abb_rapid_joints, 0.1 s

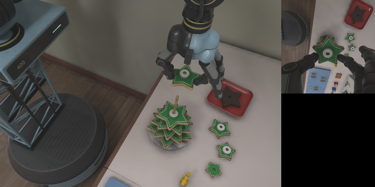R joints 3 24 7 102 -2 54 -1, 702 37 278, 0 3 -100, 100 10 1, 51, tips 0 -38 175, 30 95 176, 0 36 178, -30 97 176. Torso joints 505. Camera 746 -380 759, -23 54 -81, 92 39 0
MoveAbsJ [3.1,23.7,7.2,101.6,-1.6,54.5,-1.3], vmax, fine, tool0;
g_MoveTo 51.2;
Set_thumb [0.0,-38.2,175.5];
Set_index [30.3,94.6,176.1];
Set_middle [0.0,36.3,177.6];
Set_ring [-30.3,96.9,175.7];
Set_torso [504.9];

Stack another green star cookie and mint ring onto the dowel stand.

MoveAbsJ [5.3,23.8,6.5,101.6,-1.5,54.4,-3.6], vmax, fine, tool0;
g_MoveTo 36.4;
Set_thumb [0.0,-27.7,173.6];
Set_index [30.3,94.7,176.0];
Set_middle [0.0,21.6,174.6];
Set_ring [-30.3,96.5,175.9];
